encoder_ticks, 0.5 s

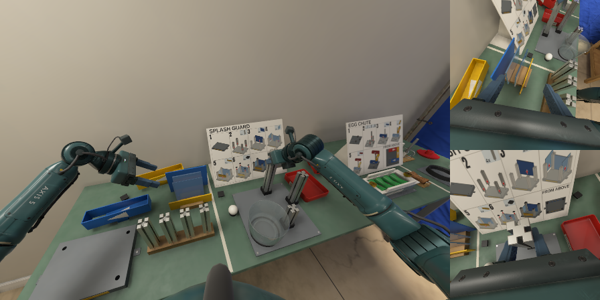R joints 42 39 -37 101 -140 73 24, 594 -217 203, 64 16 -76, 24 -97 0, 30. L joints 30 49 -18 100 -92 77 -43, 503 238 221, 30 -66 -70, -91 -40 -1, 80. Torso joints 481. Base. Camera 116 -2 605, 81 -2 -58, -3 -100 0
2531,2490,1623,3195,453,2884,2321,30,2393,2604,1840,3181,1000,2929,1558,80,481,0,0,2048

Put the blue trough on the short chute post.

2540,2498,1626,3203,471,2905,2318,48,2316,2668,1902,3062,1094,2946,1359,80,481,0,0,2048
